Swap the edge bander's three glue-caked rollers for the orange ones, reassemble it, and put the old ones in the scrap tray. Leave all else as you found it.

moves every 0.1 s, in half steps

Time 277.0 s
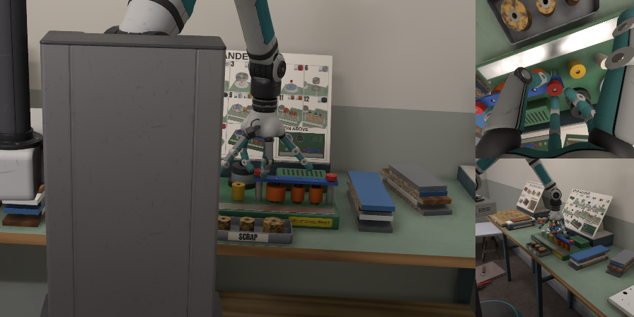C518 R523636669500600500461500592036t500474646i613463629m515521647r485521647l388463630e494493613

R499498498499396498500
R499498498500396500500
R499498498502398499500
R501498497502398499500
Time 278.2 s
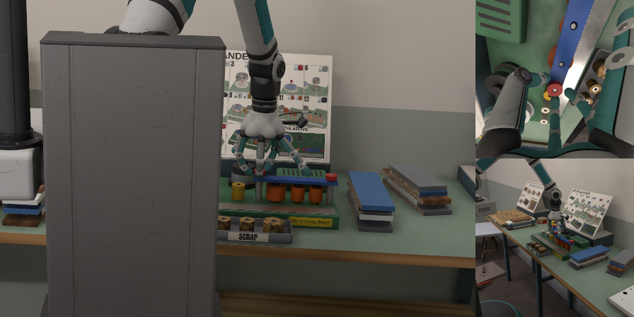C518 R523636669500600501436500423036t500474646i613463629m515521647r485521647l387463629e494493613

R499498498500500500500
R501498497r500499500
Rt500504500m497497500r502496500
Rt500505500m497496500r503495500
R499498498500502500500t500505500m497496500r503495500
Rt500505500m497495500r503496500
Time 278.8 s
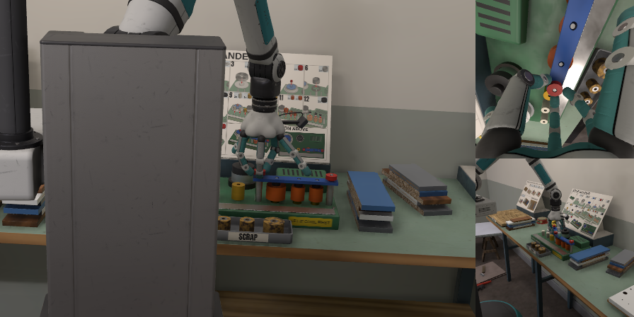C518 R523636669500600500435500424027t500479647i613463629m513518647r487517647l387463629e494493613

R501498497500528500500t500502499m499498499r502498499
R501498497500570500500t500506497i496501503m497495497r504495496l504501503
R499498498500596500500t500510494i494502505m494493495r506491494l506502505
R499498498500604500500t500512493i494502505m492492494r506488493l506502505
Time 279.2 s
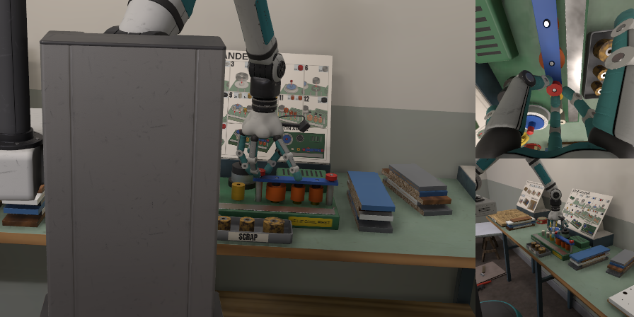C518 R523636669500600500409500460023t500481646i610464632m513515646r490517646l391464632e494493613

R499498498500604500500t500514492i494502505m491491493r506487492l506502505
R499498498500604500500t500513493i494502505r506487493l506502505
R499496498500604500500i494502505l506502505
R502496499500602500500i494502504l506502504
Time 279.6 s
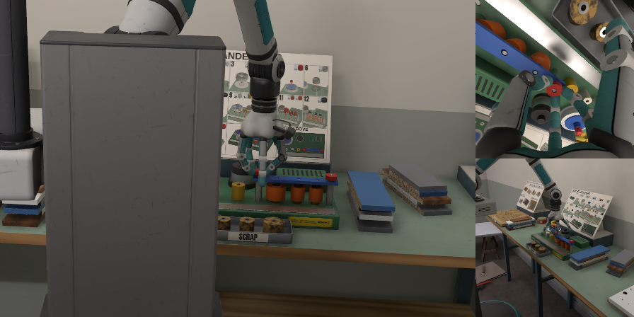C518 R523636668500600500407500538022t500481645i603466637m512515645r489516646l397466637e494493613

R502496499500602500500i494502504l506502504
R502496499500604500500i494502504r506487493l506502504
R502496499500604500500i493502504l507502504
R501496497500604500500
